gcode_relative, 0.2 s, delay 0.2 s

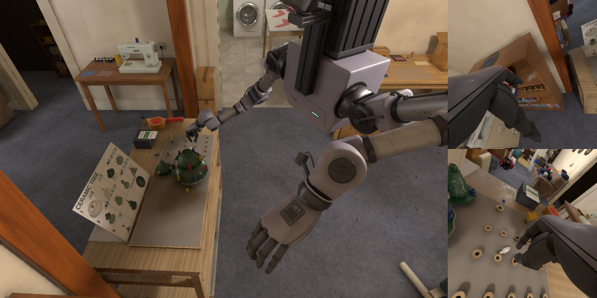R 353 -612 938, 1 3 -100, 68 -74 -2, 1, tips 15 34 124, 21 58 126, 5 43 75, -11 40 66, -27 38 59. L 488 386 1466, 0 0 -100, -100 0 0, 96, tips 15 12 123, 26 -105 124, 5 -106 125, -16 -106 122, -40 -102 103. Base. Camera 695 591 1996, -31 -67 -68, -89 45 -4

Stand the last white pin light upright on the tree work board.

T1 G91 G1 X4.8 Y-2.0 Z-9.1 A2.1 B-0.3 C10.3 S10.2
